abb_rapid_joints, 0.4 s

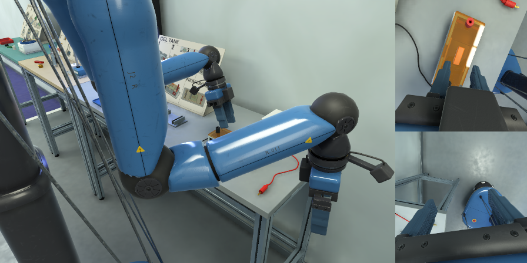R joints 26 -5 115 0 -103 -147, 385 -363 161, 10 -5 -99, -85 -52 -6, 94. L joints -7 7 91 20 -90 -59, 498 86 122, 9 -36 -93, -93 -37 5, 38. Torso joints 830. Base. Camera -57 -587 619, 46 72 -52, 83 -55 -3
T_ROB_R: MoveAbsJ [25.8,-5.5,115.4,0.0,-103.2,-147.3], vmax, fine, tool0;
T_ROB_R: g_MoveTo 94.0;
T_ROB_L: MoveAbsJ [-7.0,7.2,91.2,20.3,-90.4,-59.3], vmax, fine, tool0;
T_ROB_L: g_MoveTo 38.4;
Set_torso [830.3];
Set_base [0.0,0.0,0.0];

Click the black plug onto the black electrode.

T_ROB_L: MoveAbsJ [-7.4,4.8,97.9,15.1,-96.7,-42.2], vmax, fine, tool0;
Set_base [0.0,0.1,0.0];
